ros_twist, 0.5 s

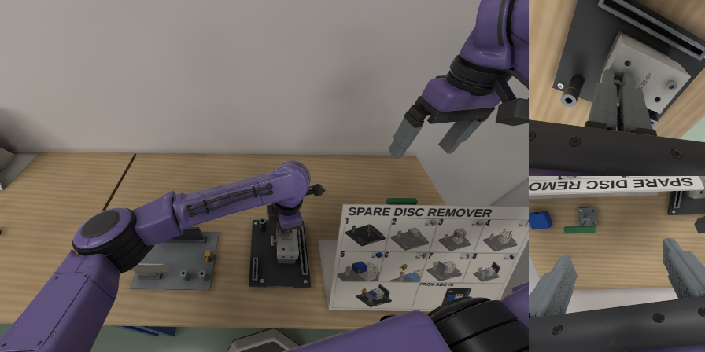R 354 -383 383, 0 0 -100, 10 99 0, 94. L 393 -141 97, 0 0 -100, -100 0 0, 9. Base. Camera 126 -19 659, 63 -16 -76, -24 -97 0

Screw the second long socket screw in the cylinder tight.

right_twist: {linear: {x: 0.000, y: 0.000, z: 0.000}, angular: {x: 0.00, y: 0.00, z: 0.00}}
right_gripper: {position: 0.094}
left_twist: {linear: {x: -0.001, y: -0.001, z: 0.002}, angular: {x: 0.00, y: 0.00, z: 0.01}}
left_gripper: {position: 0.018}
cmd_vel: {linear: {x: 0.000, y: 0.000}, angular: {z: 0.000}}
